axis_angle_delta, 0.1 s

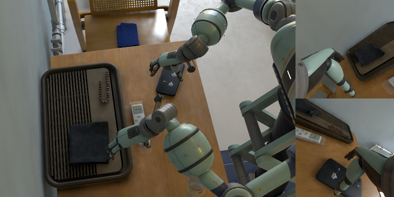R 444 -299 38, 1 0 -100, 91 -41 0, 96, tips 15 -12 123, 24 105 125, 6 107 126, -10 40 66. L 638 94 219, 0 0 -100, -100 0 0, 96, tips 15 12 123, 21 -106 124, 4 -106 125, -13 -107 122. Camera 691 818 1578, -8 -55 -83, -99 15 0

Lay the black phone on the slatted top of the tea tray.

right position: -0.2 -0.2 -0.2; rotation: 0.02 0.15 -0.99 0.5; thumb: 0.0 0.0 0.0; index: 0.0 0.1 0.0; middle: 0.0 0.0 0.0; ring: 0.0 0.0 0.0
left position: 0.0 0.0 0.0
